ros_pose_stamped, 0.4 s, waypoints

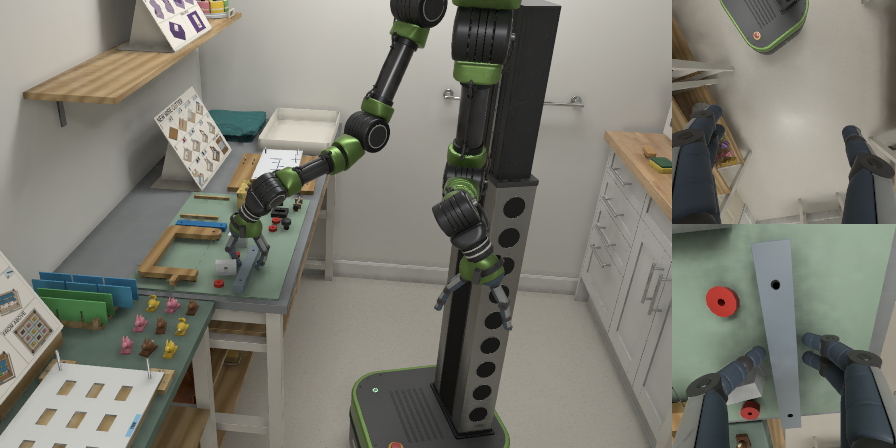R 585 -22 31, -3 1 -100, -96 29 3, 40, tips 0 -29 146, 12 28 147, -12 28 147. L 137 488 167, 0 -6 -100, -78 62 -4, 126, tips 0 75 145, 12 -74 147, -12 -74 147. Base. Camera 663 1521 949, -18 -87 -46, -98 19 3
right_pose: {position: {x: 0.5849, y: -0.0219, z: 0.0313}, orientation: {x: 0.595, y: -0.804, z: -0.010, w: 0.009}}
right_gripper: {position: 0.0397}
right_thumb: {thumb_x: 0.0000, thumb_y: -0.0291, thumb_z: 0.1457}
right_index: {index_x: 0.0115, index_y: 0.0280, index_z: 0.1467}
right_middle: {middle_x: -0.0115, middle_y: 0.0276, middle_z: 0.1467}
left_pose: {position: {x: 0.1371, y: 0.4877, z: 0.1675}, orientation: {x: 0.434, y: -0.900, z: 0.027, w: 0.014}}
left_gripper: {position: 0.1261}
left_thumb: {thumb_x: 0.0000, thumb_y: 0.0752, thumb_z: 0.1454}
left_index: {index_x: 0.0115, index_y: -0.0741, index_z: 0.1465}
left_middle: {middle_x: -0.0115, middle_y: -0.0741, middle_z: 0.1465}
base: {forward: 0.0000, left: 0.0000, turn_left: 0.000}

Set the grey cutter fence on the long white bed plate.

right_pose: {position: {x: 0.5850, y: -0.0218, z: 0.0306}, orientation: {x: 0.595, y: -0.803, z: -0.010, w: 0.009}}
right_gripper: {position: 0.0294}
right_thumb: {thumb_x: 0.0000, thumb_y: -0.0231, thumb_z: 0.1457}
right_index: {index_x: 0.0115, index_y: 0.0235, index_z: 0.1467}
right_middle: {middle_x: -0.0115, middle_y: 0.0231, middle_z: 0.1467}
left_pose: {position: {x: 0.1372, y: 0.4876, z: 0.1675}, orientation: {x: 0.434, y: -0.900, z: 0.027, w: 0.014}}
